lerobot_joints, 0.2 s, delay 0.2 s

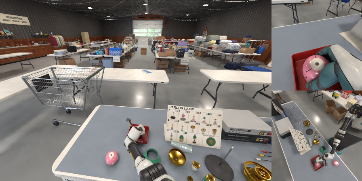R joints 35 0 38 -46 -42 113, 657 -295 794, 51 14 -85, 26 -97 0, 76, tips 15 3 125, 21 95 127, 4 94 125, -12 91 121, -28 93 108. Torso joints 399. Base. Camera 83 -40 1530, 81 -35 -47, -40 -92 0
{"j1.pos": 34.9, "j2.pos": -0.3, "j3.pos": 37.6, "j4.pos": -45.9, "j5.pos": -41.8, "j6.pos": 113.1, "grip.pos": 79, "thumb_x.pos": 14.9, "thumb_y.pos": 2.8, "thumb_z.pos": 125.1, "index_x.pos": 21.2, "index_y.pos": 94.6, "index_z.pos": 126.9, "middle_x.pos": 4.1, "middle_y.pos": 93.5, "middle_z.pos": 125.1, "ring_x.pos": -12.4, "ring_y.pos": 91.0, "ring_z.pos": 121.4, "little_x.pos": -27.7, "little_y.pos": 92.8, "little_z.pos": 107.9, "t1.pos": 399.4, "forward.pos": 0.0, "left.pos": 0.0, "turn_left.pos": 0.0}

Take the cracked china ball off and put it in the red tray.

{"j1.pos": 36.2, "j2.pos": -0.1, "j3.pos": 32.5, "j4.pos": -48.8, "j5.pos": -39.2, "j6.pos": 117.1, "grip.pos": 64, "thumb_x.pos": 14.9, "thumb_y.pos": 18.4, "thumb_z.pos": 125.0, "index_x.pos": 20.5, "index_y.pos": 88.7, "index_z.pos": 127.4, "middle_x.pos": 4.4, "middle_y.pos": 86.0, "middle_z.pos": 124.8, "ring_x.pos": -12.1, "ring_y.pos": 89.4, "ring_z.pos": 121.5, "little_x.pos": -27.7, "little_y.pos": 92.8, "little_z.pos": 108.2, "t1.pos": 399.4, "forward.pos": -0.1, "left.pos": 0.0, "turn_left.pos": 0.0}
